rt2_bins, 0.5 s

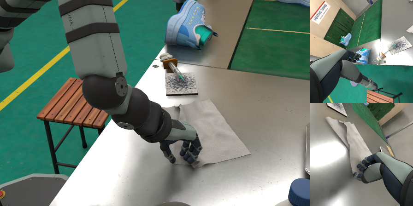R 383 -467 16, 3 0 -100, 100 7 3, 14, tips 13 26 104, 18 53 105, 3 53 105, -11 54 102. L 434 -49 235, 0 0 -100, -100 0 0, 81, tips 13 10 103, 18 -89 104, 3 -89 105, -11 -90 102. Camera 130 -946 543, 32 75 -58, 90 -43 -5

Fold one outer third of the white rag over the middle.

0 128 129 126 128 128 128 209 128 128 128 128 128 128 128 128 128 128 128 128 128 128 128 128 128 128 0 128 128 128 128 128 128 128 128 128 128 128 128
